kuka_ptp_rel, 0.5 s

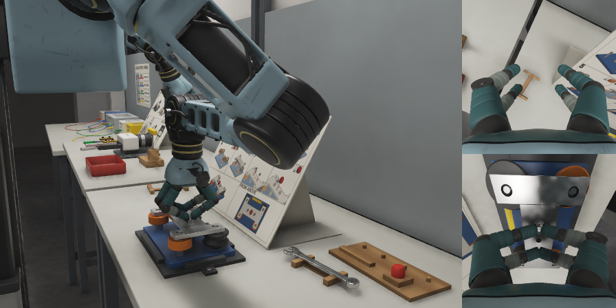R joints 46 20 -94 116 -136 87 95, 245 22 62, -1 8 -100, -100 -4 0, 3, tips 19 -9 109, 19 10 109, -19 5 107, -19 -5 107. L joints 24 111 -46 134 -120 50 -16, 397 429 225, 43 20 -88, 42 -91 0, 56, tips 19 36 131, 19 -36 131, -19 -36 131, -19 36 131. Torso joints 842. Base. Camera -11 -735 353, 42 89 -19, 90 -43 0

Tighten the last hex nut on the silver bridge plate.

R: PTP_REL {A1 -0.02, A2 -0.02, A3 -0.03, A4 0.06, A5 -0.06, A6 0.04, A7 0.08}
R: GRIP(23.4)
R: SET_thumb({thumb_x 0.0, thumb_y -14.9, thumb_z 3.8})
R: SET_index({index_x 0.0, index_y 18.1, index_z 5.9})
R: SET_middle({middle_x 0.0, middle_y 17.7, middle_z 6.2})
R: SET_ring({ring_x 0.0, ring_y -17.8, ring_z 7.1})
L: PTP_REL {A1 0.04, A2 0.16, A3 -0.10, A4 0.09, A5 -0.02, A6 -0.13, A7 0.06}
